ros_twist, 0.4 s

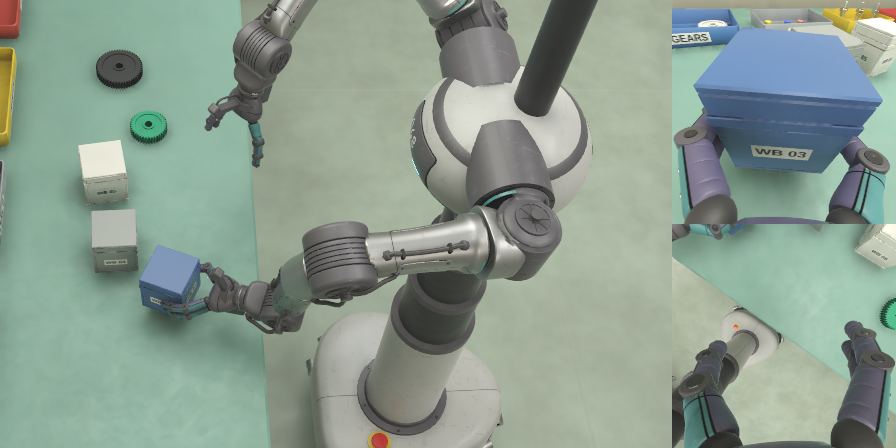R 371 -76 188, 20 17 -97, 65 -76 0, 82, tips 0 -47 96, 8 46 97, -8 46 97. L 455 92 58, 87 -39 -31, -41 -91 0, 60, tips 0 35 96, 8 -36 97, -8 -36 97. Camera 460 884 1415, -15 -55 -82, -99 10 12

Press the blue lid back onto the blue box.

right_twist: {linear: {x: -0.001, y: -0.003, z: 0.001}, angular: {x: 0.00, y: 0.00, z: 0.00}}
right_gripper: {position: 0.082}
right_thumb: {thumb_x: 0.000, thumb_y: 0.000, thumb_z: 0.000}
right_index: {index_x: 0.000, index_y: 0.000, index_z: 0.000}
right_middle: {middle_x: 0.000, middle_y: 0.000, middle_z: 0.000}
left_twist: {linear: {x: 0.129, y: 0.074, z: -0.042}, angular: {x: -0.01, y: -0.01, z: 0.71}}
left_gripper: {position: 0.045}
left_thumb: {thumb_x: 0.000, thumb_y: 0.042, thumb_z: 0.020}
left_index: {index_x: 0.000, index_y: -0.035, index_z: 0.012}
left_middle: {middle_x: 0.000, middle_y: -0.035, middle_z: 0.012}
